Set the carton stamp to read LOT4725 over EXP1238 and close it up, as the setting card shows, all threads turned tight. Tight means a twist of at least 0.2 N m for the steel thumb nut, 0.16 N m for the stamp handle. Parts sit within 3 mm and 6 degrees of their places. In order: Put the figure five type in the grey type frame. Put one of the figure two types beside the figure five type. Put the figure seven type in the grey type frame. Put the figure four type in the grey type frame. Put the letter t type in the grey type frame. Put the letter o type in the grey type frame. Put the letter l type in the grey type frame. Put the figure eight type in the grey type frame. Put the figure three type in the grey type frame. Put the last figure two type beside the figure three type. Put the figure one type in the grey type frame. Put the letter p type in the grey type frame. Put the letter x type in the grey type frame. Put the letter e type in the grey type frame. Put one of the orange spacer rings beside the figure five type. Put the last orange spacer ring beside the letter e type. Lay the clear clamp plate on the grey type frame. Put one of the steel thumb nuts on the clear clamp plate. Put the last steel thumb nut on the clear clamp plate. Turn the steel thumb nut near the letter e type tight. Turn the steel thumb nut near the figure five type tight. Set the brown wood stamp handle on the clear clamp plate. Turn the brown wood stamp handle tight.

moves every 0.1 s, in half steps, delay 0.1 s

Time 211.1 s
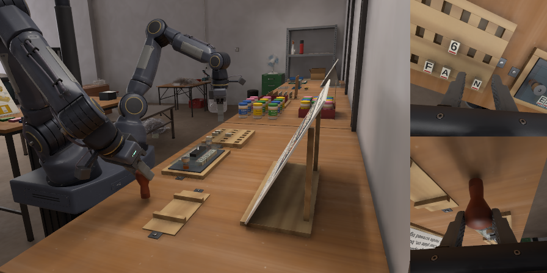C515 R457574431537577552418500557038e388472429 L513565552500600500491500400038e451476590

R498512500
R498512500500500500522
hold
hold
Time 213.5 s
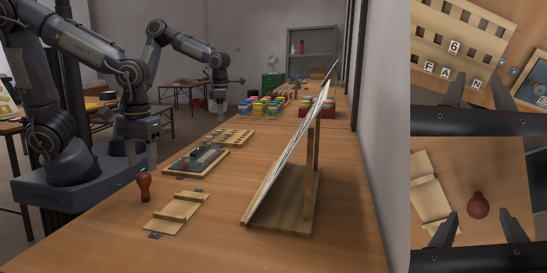C515 R457568430500600500418500557060e389470436 L513565552500600500491500400038e451476590

R498534500
R498536500
R498534500500502500500
R498526500
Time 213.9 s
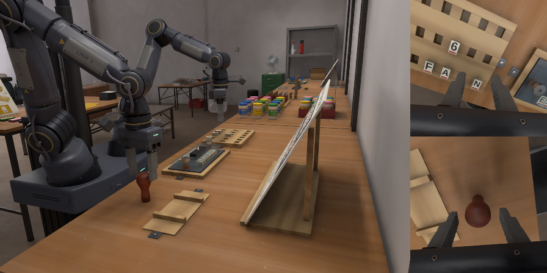C515 R457575430500600500418500557060e394470435 L513565552500600500491500400038e451476590

R498514500500500500500
R498504500
hold
R498498500500500500467
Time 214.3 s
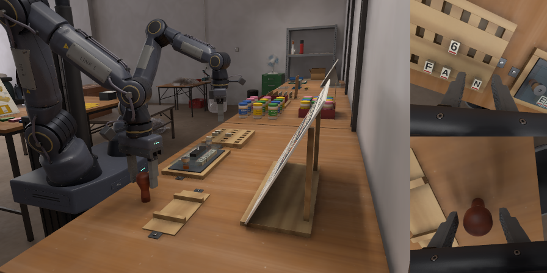C515 R457579430500600500418500557060e396471435 L513565552500600500491500400038e451476590

hold
hold
hold
hold
hold
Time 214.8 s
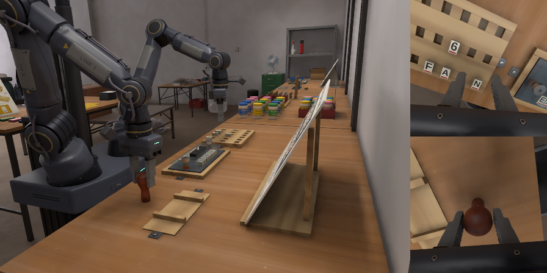C515 R457579430500600500418500557039e396471435 L513565552500600500491500400038e451476590

hold
hold
R500476502500494500490
R503450508500488500500
R512442529500480500500
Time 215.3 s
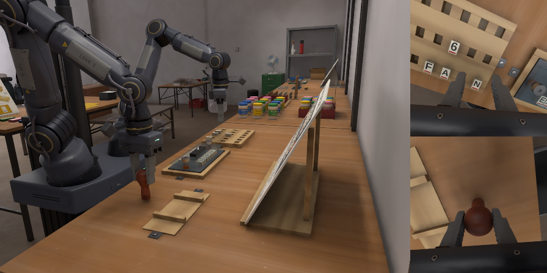C515 R457576430500600500416500555038e395470435 L513565552500600500491500400038e451476590

R525448554500474500500
R534466573500470500500
R539480585500466500500
R542484591500466500500e546500522
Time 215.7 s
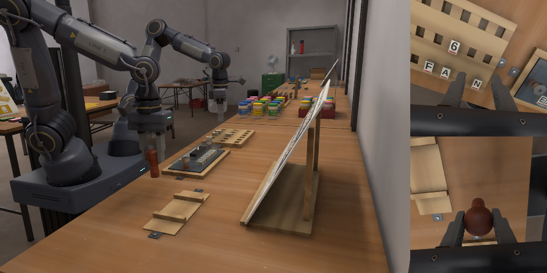C515 R463566443500600500407500536038e394470437 L513565552500600500491500400038e451476590

R542486591502466500500
R544486593502466500500
R544486591502466498500
R544486591500466498500
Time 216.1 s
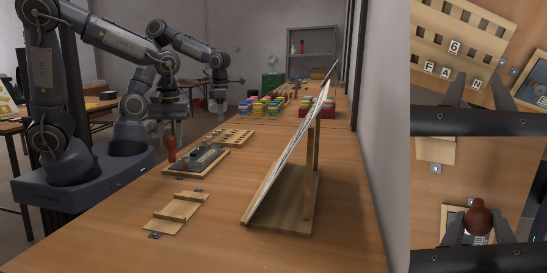C515 R473563463499600500401499511038e405470441 L513565552500600500491500400038e451476590

R542486593500466500500
R542486593502466500500
R542486589502468498500
R541486585500468498500
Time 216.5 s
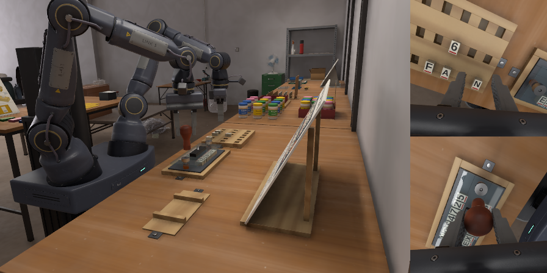C515 R483560483499600500401499485038e417472448 L513565552500600500491500400038e451476590

R534492575500472500500
R522506550502478500500
R512518523502486498500
R503514508500492498500
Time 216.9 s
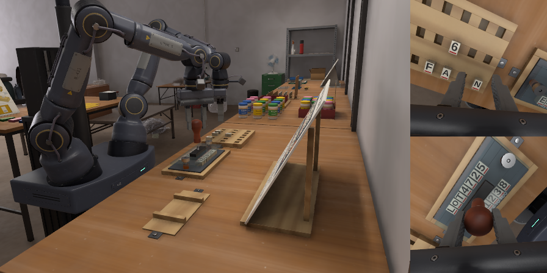C515 R490560497499600500406499467038e428476456 L513565552500600500491500400038e451476589

hold
R498500500
hold
hold
R496502498
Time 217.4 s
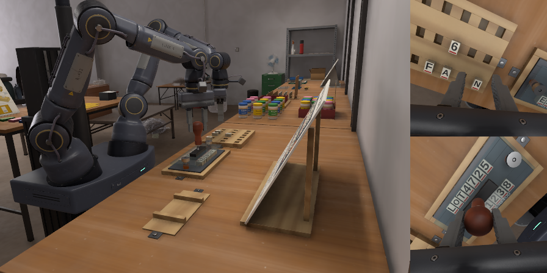C515 R490562498500600500406500465038e429477456 L513565552500600500491500400038e451476590

R494508499
R496512498
R498512498
R498508498
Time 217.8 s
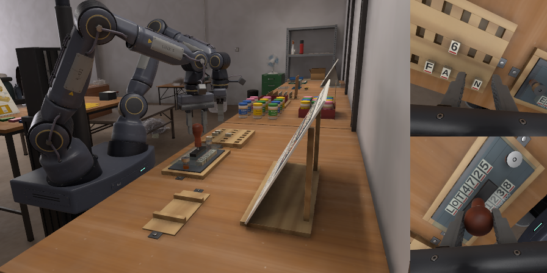C515 R490564497500600500406500465038e429477456 L513565552500600500491500400038e451476590

hold
hold
hold
R498502500
R498508500502508500500
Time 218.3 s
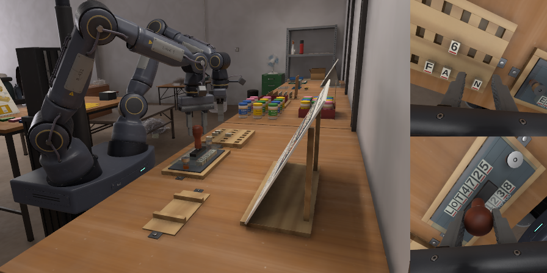C515 R490565497500600500406500465038e430478456 L513565552500600500491500400038e451476590

R498508500502546500500
R498504500500588498500
R498504500500606498500
R498504500500612500500e485490535
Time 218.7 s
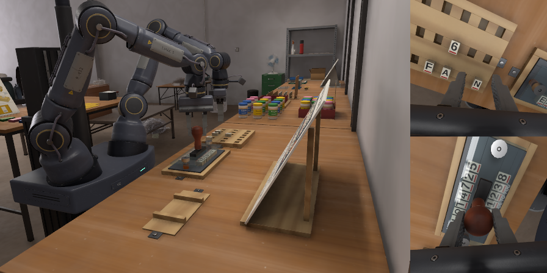C515 R490566497500600500400500508038e429477459 L513565552500600500491500400038e451476590

R498504500500614500500
R498504500500610500500
R498504500500614500500
R498504500500614500500
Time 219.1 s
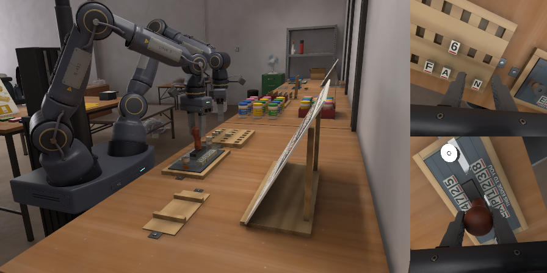C515 R490566497500600500439500579038e426475466 L513565552500600500491500400038e451476590

R498504500500612500500
R498504500500612500500
R496504500500612500500
R496504500500612502500
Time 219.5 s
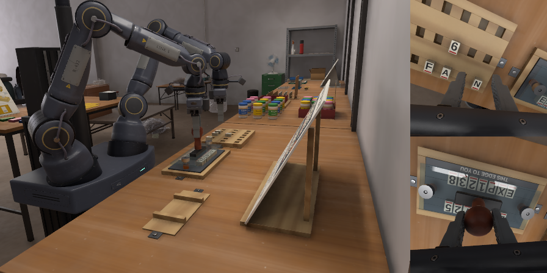C515 R490566497500600500518500598038e423474472 L513565552500600500491500400038e451476590

R498504500500612502500
R498504500500610500500e490504545
R498504500500610500500
R498504500500614500500
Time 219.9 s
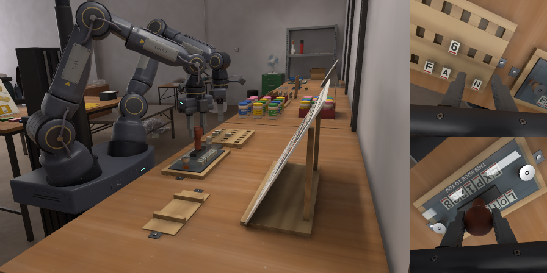C515 R490566497500600500585500553038e421474480 L513565552500600500491500400038e451476590

R498504500500614500500
R498504500500610500500
R498504500500612502500
R498504500500604502510
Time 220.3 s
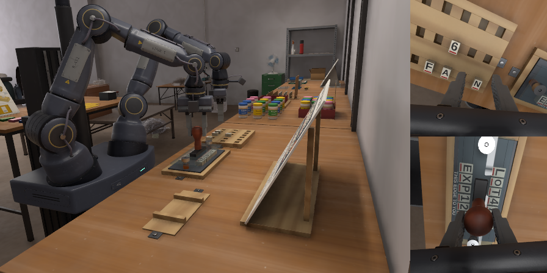C515 R490566497500600501596500472038e419475489 L513565552500600500491500400038e451476590

R498504500500566502500
R498504500500524500500
R498504500500504500500
R496500500500494500500
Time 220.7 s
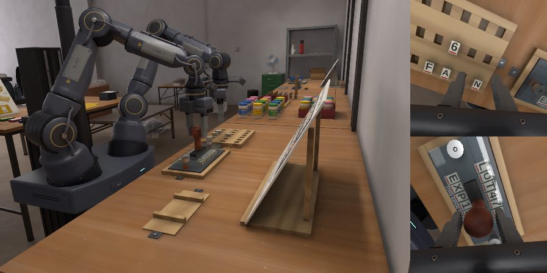C515 R490567498500600500578500437048e418477494 L513565552500600500491500400038e451476590

R496496498500454500500
R496498498500412500500
R498498498500392500500e511492465
R498498500500388500500
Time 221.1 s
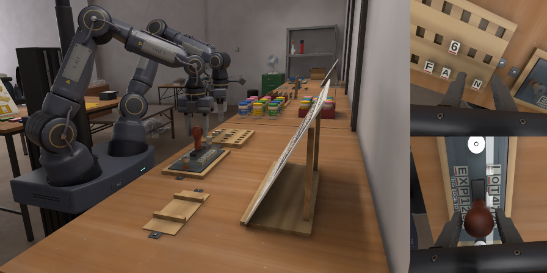C515 R490567498500600500597500476048e419476491 L513565552500600500491500400038e451476590

R498498500500390500500
R498498498500392500500
R498498498500390500500
R498498500502390500500
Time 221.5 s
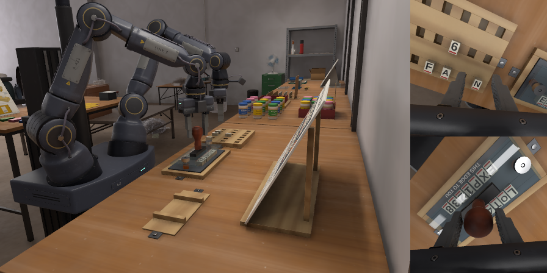C515 R490567498500600500582501557048e421474482 L513565552500600500491500400038e451476590

R498498500502390500500
R498498498500390500500
R498498498500390498500
R498498498500390500500
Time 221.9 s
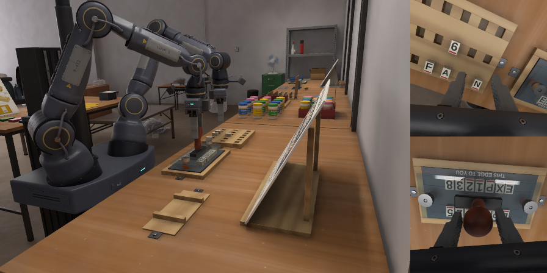C515 R490566498500600500513500599048e423474474 L513565552500600500491500400038e451476590

R496498498500392500500e512504473
R498498500500390500500
R498500500500388500500
R498500498502388500500
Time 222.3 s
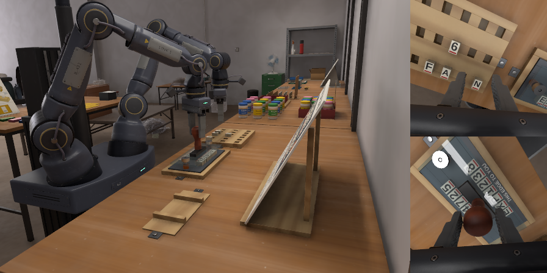C515 R490566498500600500435500576048e426475467 L513565552500600500491500400038e451476590

R498498498502390500500
R498498498500390498500
R498498498500390498500
R496498498500388500500
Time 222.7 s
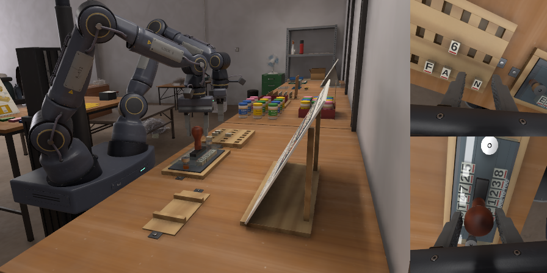C515 R490566498500600500400500503048e429477460 L513565552500600500491500400038e451476590

R498500500500390500500
R498500500500390500500e512510479
R498498498500390500500
R498498498502390500500
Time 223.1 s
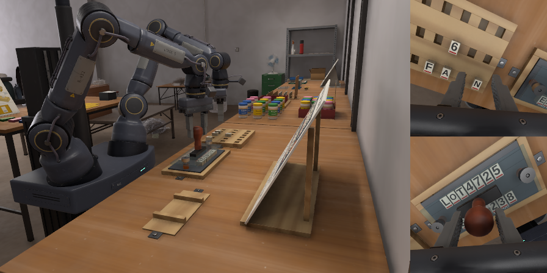C515 R490566498499600500431499428048e431479454 L513565552500600500491500400038e451476590

R498500498502390500500
R498498500500396498500
R498498500500438498500
hold
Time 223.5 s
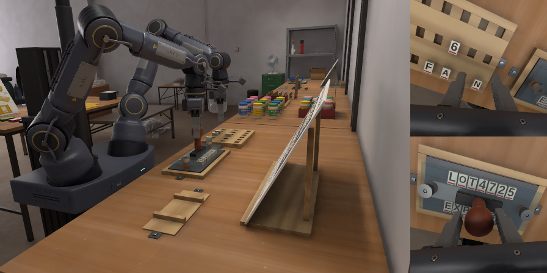C515 R490566498500600500501500400048e434482449 L513565552500600500491500400038e451476590

R496500498500498500500
R496498500500500500479
R498498500
hold
hold
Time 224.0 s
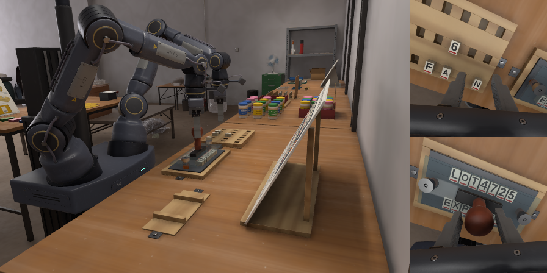C515 R490566498500600500505500400048e435482448 L513565552500600500491500400038e451476590

hold
hold
hold
hold
R498498500500546500500
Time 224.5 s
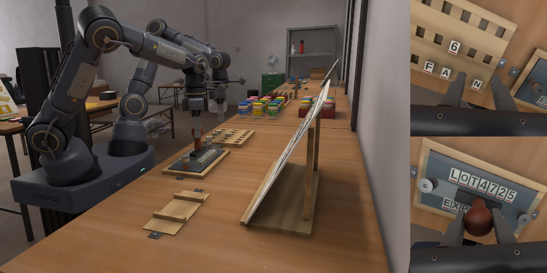C515 R490566497500600500505500400038e435482448 L513565552500600500491500400038e451476590

R498498500500594500500
R498498500500610500500
R498498500500608500500
R498498500500610500500
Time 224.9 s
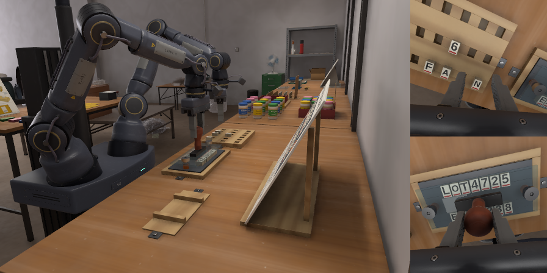C515 R490566497500600500443500418038e433480451 L513565552500600500491500400038e451476590

R498498500500610500500
R498498500500610500500e485486533
R498498500500612500500
R498498500500612500500
